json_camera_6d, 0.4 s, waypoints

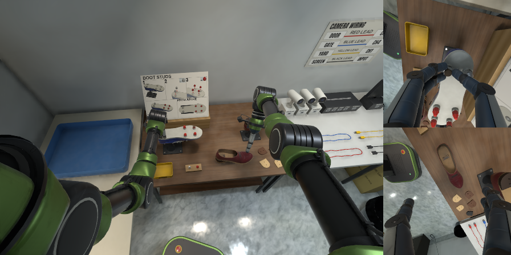R 292 51 904, 0 60 80, 28 -76 58, 126, tips 0 -75 146, 12 74 147, -12 74 147. L -169 42 1038, 1 62 78, -21 -76 61, 8, tips 0 17 145, 12 -8 147, -12 -9 147. Base. Camera 1817, 0 -60 -80
{"right": {"position": [0.292, 0.051, 0.904], "rotation": [-0.959, -0.225, 0.171, 0.283, -0.764, 0.580], "gripper": 0.126, "thumb": [0.000, -0.075, 0.146], "index": [0.012, 0.074, 0.147], "middle": [-0.012, 0.074, 0.147]}, "left": {"position": [-0.169, 0.042, 1.038], "rotation": [-0.978, 0.165, -0.125, -0.207, -0.764, 0.611], "gripper": 0.008, "thumb": [0.000, 0.017, 0.145], "index": [0.012, -0.008, 0.147], "middle": [-0.012, -0.009, 0.147]}, "base": [0.000, 0.000, 0.000]}

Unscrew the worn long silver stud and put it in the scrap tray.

{"right": {"position": [0.292, 0.051, 0.904], "rotation": [-0.959, -0.225, 0.172, 0.283, -0.763, 0.581], "gripper": 0.126, "thumb": [0.000, -0.075, 0.146], "index": [0.012, 0.074, 0.147], "middle": [-0.012, 0.074, 0.147]}, "left": {"position": [-0.168, 0.041, 1.040], "rotation": [-0.468, 0.709, -0.528, -0.882, -0.343, 0.322], "gripper": 0.000, "thumb": [0.000, 0.004, 0.140], "index": [0.012, 0.000, 0.143], "middle": [-0.012, 0.000, 0.143]}, "base": [0.000, 0.000, 0.000]}
